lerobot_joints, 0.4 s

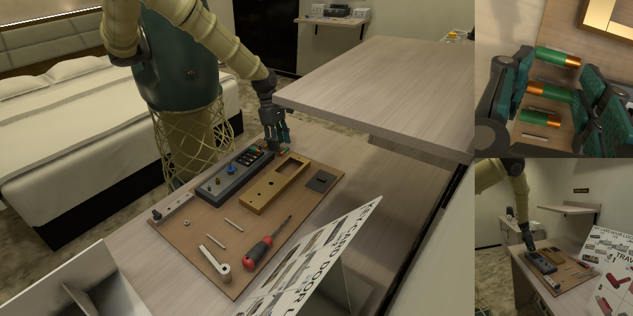R joints 123 -1 48 113 -88 -39 86, 602 177 49, 24 10 -97, 38 -93 0, 49. Torso joints 605. Base. Camera 1304 -265 620, -74 29 -61, 42 90 -9
{"j1.pos": 123.1, "j2.pos": -1.3, "j3.pos": 48.2, "j4.pos": 113.3, "j5.pos": -88.2, "j6.pos": -39.0, "j7.pos": 85.8, "grip.pos": 44, "t1.pos": 605.4, "forward.pos": 0.0, "left.pos": 0.0, "turn_left.pos": 0.0}

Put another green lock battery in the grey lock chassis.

{"j1.pos": 123.5, "j2.pos": -1.0, "j3.pos": 48.6, "j4.pos": 113.5, "j5.pos": -87.8, "j6.pos": -39.4, "j7.pos": 86.0, "grip.pos": 35, "t1.pos": 605.7, "forward.pos": 0.2, "left.pos": 0.0, "turn_left.pos": 0.0}
